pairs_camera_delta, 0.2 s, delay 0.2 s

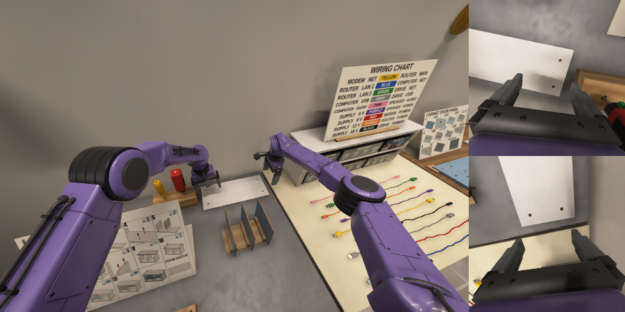R 184 100 811, -4 75 66, -25 -64 72, 94. L -122 149 748, 12 72 69, -96 26 -10, 93. Base. Head -5 42. Camera 707, 0 -74 -67

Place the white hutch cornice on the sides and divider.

R: position x=-1 y=+35 z=+37 rotation rx=+0.3 ry=+0.0 rz=+0.0 grip=+1 | L: position x=-3 y=+36 z=+33 rotation rx=+0.3 ry=+0.0 rz=-0.1 | base forward=+0 left=+0 turn_left=+0.0
